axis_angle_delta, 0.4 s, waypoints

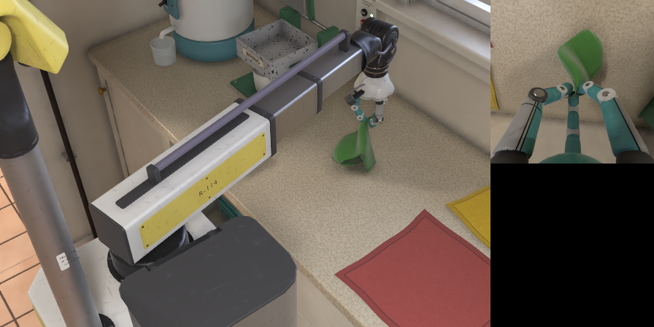R 201 -690 1034, 0 0 -100, 93 -36 0, 5, tips 0 -8 146, 9 8 148, -9 8 147. Camera -737 270 2114, 63 -39 -67, -57 -82 -6

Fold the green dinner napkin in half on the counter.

position: 0.1 4.1 0.0; gripper: 0.0; thumb: 0.0 0.5 -0.3; index: 0.0 -0.3 -0.1; middle: 0.0 -0.2 0.0
